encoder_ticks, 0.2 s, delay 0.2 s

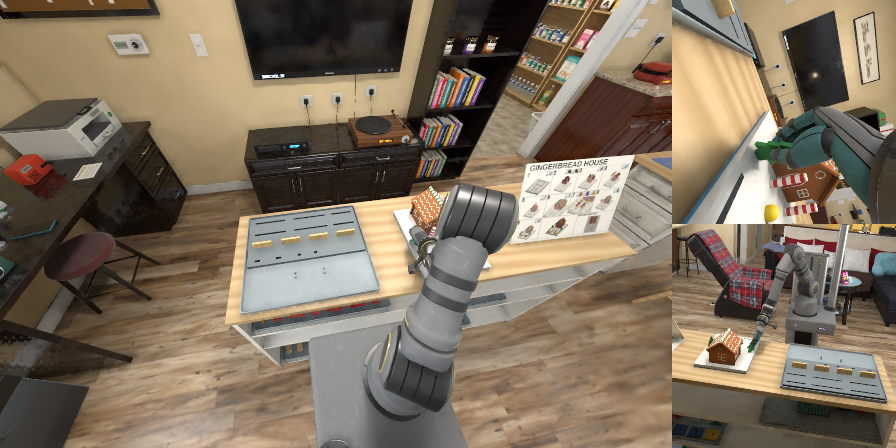R joints 32 31 -9 132 -34 -51 -12, 450 -227 903, 41 -37 -83, 91 17 37, 2, tips 13 33 104, 20 48 105, 5 47 105. Torso joints 586. Base. Camera 16 145 1555, 64 -11 -76, -17 -98 0
2407,2406,1945,3550,1660,1463,1908,2,13,33,104,20,48,105,5,47,105,586,0,0,2048

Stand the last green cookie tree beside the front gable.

2484,2367,2043,3424,1359,1768,2270,0,14,45,100,19,43,103,5,41,103,586,0,0,2048
